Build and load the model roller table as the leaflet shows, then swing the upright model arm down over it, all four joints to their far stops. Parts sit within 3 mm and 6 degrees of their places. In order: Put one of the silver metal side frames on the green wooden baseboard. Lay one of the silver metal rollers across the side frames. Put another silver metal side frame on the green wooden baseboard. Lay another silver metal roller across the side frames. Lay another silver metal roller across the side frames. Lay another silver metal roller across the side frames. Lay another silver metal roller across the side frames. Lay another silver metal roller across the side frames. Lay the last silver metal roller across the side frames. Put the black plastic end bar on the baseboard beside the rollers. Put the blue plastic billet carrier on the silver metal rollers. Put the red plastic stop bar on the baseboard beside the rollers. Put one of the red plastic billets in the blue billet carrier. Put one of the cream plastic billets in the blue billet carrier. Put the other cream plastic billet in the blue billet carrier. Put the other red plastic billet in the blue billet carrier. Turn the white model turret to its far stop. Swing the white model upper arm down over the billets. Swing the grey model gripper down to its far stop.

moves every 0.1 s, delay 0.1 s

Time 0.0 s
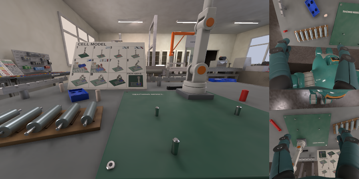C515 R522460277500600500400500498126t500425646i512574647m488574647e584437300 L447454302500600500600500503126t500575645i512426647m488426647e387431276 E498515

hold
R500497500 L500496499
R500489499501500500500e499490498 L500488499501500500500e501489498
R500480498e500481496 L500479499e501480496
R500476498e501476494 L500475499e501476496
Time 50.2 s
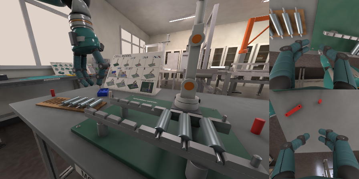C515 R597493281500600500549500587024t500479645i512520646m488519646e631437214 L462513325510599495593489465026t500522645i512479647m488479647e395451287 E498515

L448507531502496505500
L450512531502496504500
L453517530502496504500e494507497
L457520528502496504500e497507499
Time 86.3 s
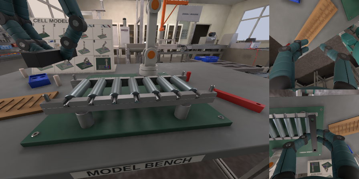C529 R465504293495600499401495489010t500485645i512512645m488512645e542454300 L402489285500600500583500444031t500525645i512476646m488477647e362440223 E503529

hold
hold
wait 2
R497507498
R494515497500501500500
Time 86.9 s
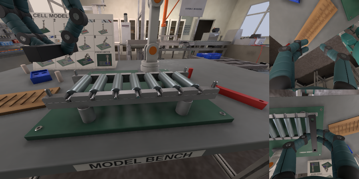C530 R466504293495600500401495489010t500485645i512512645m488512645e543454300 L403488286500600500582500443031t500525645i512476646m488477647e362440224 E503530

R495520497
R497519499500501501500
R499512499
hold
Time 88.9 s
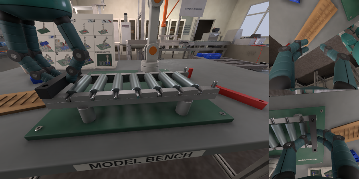C530 R464517292497600500400497493010t500485645i512512646m488513645e540461299 L403488286500600500582500443031t500525645i512476646m488477647e362440224 E503530

Rt500512495i500490496m500491496 L500500502500499500500t500505500i500495500m500494500
R500501500t500503499i500497499m500497499 L500500509500494500500t500514500i500487500m500486500
Rt500499500i500501500m500501500 L499500519500488501500t500518500i500482500m500482500
Rt500498500i500502500m500502500 L499502533500480501500i500486500
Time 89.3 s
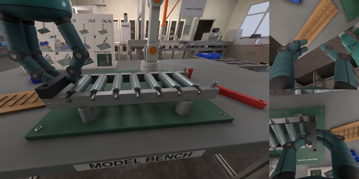C530 R464517292497600500400497493011t500485645i512513646m488513646e540461300 L403488287500600500584500446040t500529645i512472647m488472647e362440225 E503530

R501499500t500497500i500503500m500503500 L499506544500474501500
R501493500t500496500i500505500m500504500 L499510549500471501500
R503486500500499500500t500495500i500506500m500505500 L499513549500469502500
R508479501500498500500 L498518547501469502500
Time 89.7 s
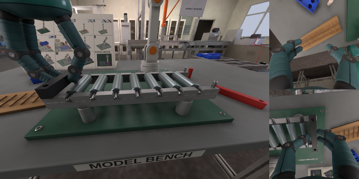C530 R464516292497600499400497493018t500481645i512516646m488516646e540460299 L402491305499600499598501479067t500543645i512459647m488459647e363439242 E503530

R515475502500497500500t500498500m500503501 L498523546501469502500
R526480503500496501500 L498528544501469502500
R538488504500495500500e538493504 L498533541501469502500e513509536
R549495506500494500500e547496502 L499537535500469502500
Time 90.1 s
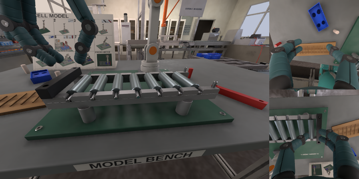C530 R471507293496600500401496488026t500478645i512521646m488520646e547456300 L402500324497600498597503526067t500543645i512458647m488459647e368443260 E503530

R555498507500493500500 L500537530501470502500
R559499507499493500500 L500534523501475501500
R561499507499494500500 L500527517501482501500
R561499507500494500500 L500514509501490501500
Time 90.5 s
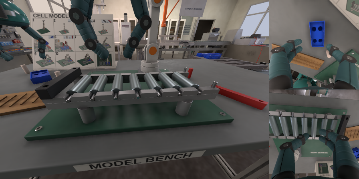C530 R494505295496600499402496479026t500478645i512521646m488521647e570456300 L401516337496600496577506564067t500543645i512458647m488459647e373448272 E503530

R561501507500493500500 L500504502
R559501508499493499500
R558502509499494499500
R558506508500494500500e551499465
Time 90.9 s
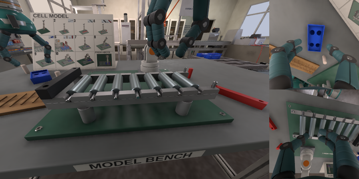C530 R520505298495600499405495469026t500478645i512521646m488521647e596458291 L401519340496600496571506571067t500543645i512458647m488459647e374450274 E503530

R559510507500493500500e550498460
R560515506500493500500 L500500500
R557519507500493500500
R553522507500494499500
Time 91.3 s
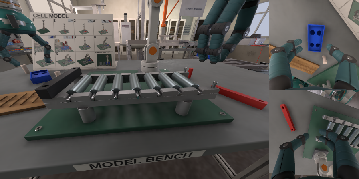C530 R546510301495600498409494460026t500478645i512521646m488521647e617458274 L401519340496600496571506570067t500543645i512458647m488459647e374450274 E503530

R548523506500494499500
R538520505500495500500
R526516503500496500500
R513509502
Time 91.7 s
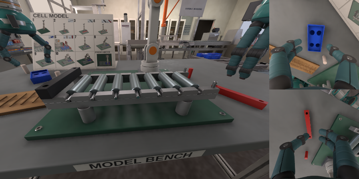C530 R566519304495600497412494452026t500478645i512521646m488521647e628459259 L401519340496600496571506570067t500543645i512458647m488459647e374450274 E503530

hold
R500500500
hold
hold
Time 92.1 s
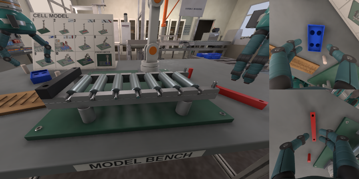C530 R570521304495600497413495451026t500478645i512521646m488521647e629459257 L401519340496600496571506570067t500543645i512458647m488459647e374450274 E503530

R500501500 L500502500
R500509499 L500510500
R499518498 L500520500
R499522498 L499524500
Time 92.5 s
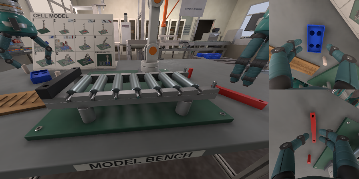C530 R570524304495600497413495451026t500478645i512521646m488521647e629460257 L401522340496600496571506570067t500543645i512458647m488459647e374450274 E503530

R500521498 L499523501
R500518498 L500520500
R500514499t500504500i500497501m500495500e500502501 L500516500500501500500t500496500i500504500m500504500
R500508500t500505500i500496501 L500510500t500490500i500505500m500505500
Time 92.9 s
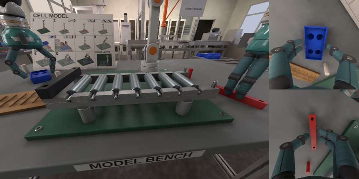C530 R569532303495600497413495451026t500478645i512521646m488521647e629463257 L401532340496600496571506570067t500543645i512458647m488459647e375454276 E503530

R501503500t500505500i500496500m500495500 L499504499t500495500i500505500m500505500
Rt500505500i500494500m500495500 L500500500t500495500i500505500m500505500
R500501500t500501500i500498500m500499500 Lt500496500i500505500m500505500
Rt500508497i500493498m500493498 L501502500t500499500i500501500m500501500
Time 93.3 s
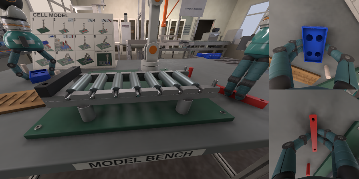C530 R570533303495600498413495451015t500484646i512516647m488515647e629463257 L401533340496600496571506570055t500536645i512464647m488464647e375454276 E503530

R500501501t500516493i500487495m500487495 L500502500t500489498i500508499m500508499
Rt500522489i500483492m500483492 Lt500477494i500517497m500517497
R499499500500501500500t500519490i500485493m500484493 L500499499t500471490i500523494m500523494
R498493500t500519491i500485494 L500496499500501500500t500474492i500520495m500520495e500495499
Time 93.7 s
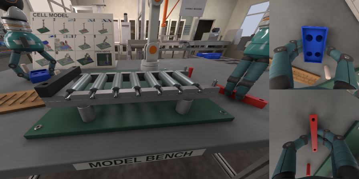C530 R570533303495600497413495451010t500486644i512513646m488513646e629463257 L401533340496600496571506570050t500533645i512466647m488466647e375455276 E503530

R496485499500503500500 L501492499500504500500t500476493e501492500
R492475498500506500500t500519491i500484494m500484493 L503488500500511500500t500479494i500518496m500518496e500494499
R486467497500509500500 L504487499500518500500t500481495i500516497m500516497
R477462496500512500500 L506484498500525500500t500482496i500515497m500515497
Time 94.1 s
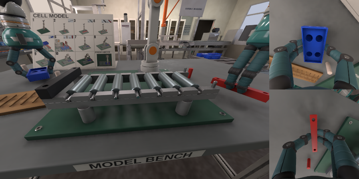C530 R567526303495600498410495457010t500486644i512513646m488513646e629461258 L402530339495600497579506561050t500533645i512466646m488466646e375453276 E503530

R467462495500514500500 L507481498500529500500t500483496i500514497m500514497
R457473495499514500500 L507481498499531500500
R450484495499514500500 L508481498499532500500t500484497i500513498m500513498
R453494495500513500500t500518492i500485494m500485494 L510481497500532500500
